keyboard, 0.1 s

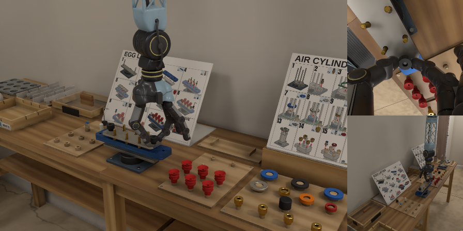R -63 486 1082, -1 100 0, 93 1 37, 19, tips 0 -22 176, 30 95 176, 0 20 178, -30 95 176. Base. Camera 1381, 0 36 93, 100 1 0

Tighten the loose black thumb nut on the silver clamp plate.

> s1 x15
